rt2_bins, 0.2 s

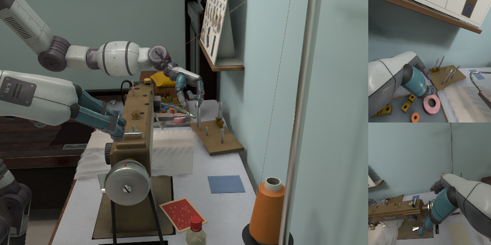R 552 -452 306, 12 70 -71, 98 -18 0, 119, tips 21 -14 152, 30 130 154, 6 130 155. L 738 232 71, 5 -73 -68, -100 -5 -1, 11, tips 22 -36 153, 24 -81 155, 9 -54 92. Base. Camera 751 -984 547, -3 91 -41, 100 3 -2

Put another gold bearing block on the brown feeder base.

0 128 128 128 128 128 128 0 128 128 128 128 128 128 128 128 128 88 140 127 147 123 86 231 128 128 128 128 128 128 128 128 128 128 128 128
